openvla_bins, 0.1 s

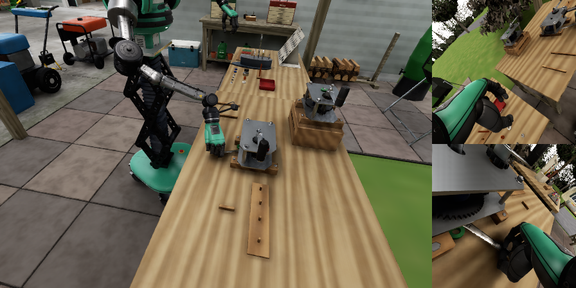R 7 44 906, -5 78 62, 25 61 -75, 1, tips 18 34 107, 19 56 108, 7 45 62, -10 43 56, -22 42 51. L 76 -673 1295, -5 78 62, -82 -39 43, 36, tips 15 -22 124, 24 -72 125, 7 -73 125, -10 -40 66, -21 -39 60. Base. Camera 1447, 5 -78 -62

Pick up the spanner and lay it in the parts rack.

126 129 127 128 126 127 0 128 128 128 128 128 128 128 128 128 128 128 128 128 128 128 128 128 128 128 128 128 94 128 128 128 128 128 128 128 128 128 128 128 128 128 128 128 128 128 128
